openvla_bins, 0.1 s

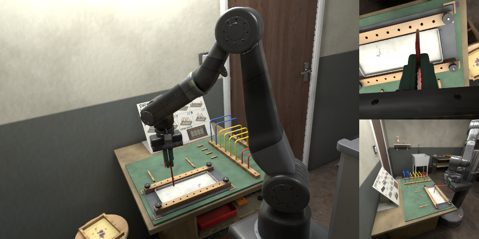R -38 164 929, 11 92 38, -96 20 -22, 5. Base. Camera 690, -10 -92 -37

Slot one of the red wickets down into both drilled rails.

120 144 131 127 119 124 1 128 128 128
